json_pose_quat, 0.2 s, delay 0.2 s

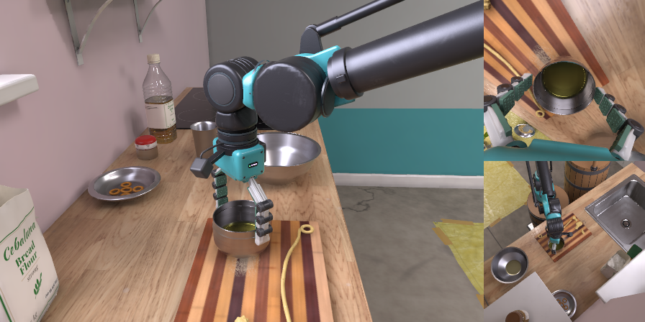R 443 434 58, 0 0 -100, 77 64 0, 116. Camera -89 367 439, 90 10 -43, 10 -99 -3
{"arm": {"position": [0.443, 0.434, 0.058], "rotation": [0.000, 0.424, 0.906, -0.001], "gripper": 0.116}}

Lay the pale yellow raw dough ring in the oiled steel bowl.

{"arm": {"position": [0.461, 0.389, 0.107], "rotation": [0.003, 0.484, 0.875, 0.000], "gripper": 0.076}}
